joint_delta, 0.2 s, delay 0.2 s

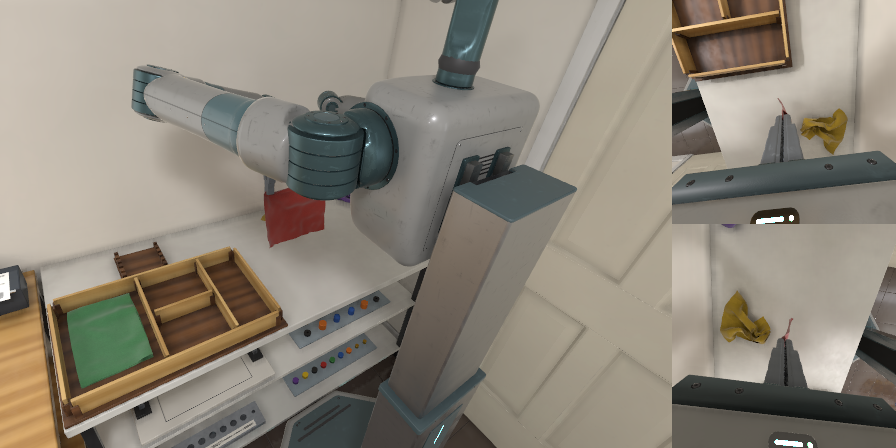R joints 67 35 -75 103 72 -95 -25, 592 -170 258, 0 1 -100, -100 1 0, 2. L joints 88 19 -105 96 87 -74 -13, 592 35 260, 0 -1 -100, 100 -1 0, 2. Torso joints 928. Base. Camera -319 550 855, 62 -56 -56, -60 -79 12

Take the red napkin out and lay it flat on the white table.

R486493486484459520494498 L481493488479467517495499 B500500500
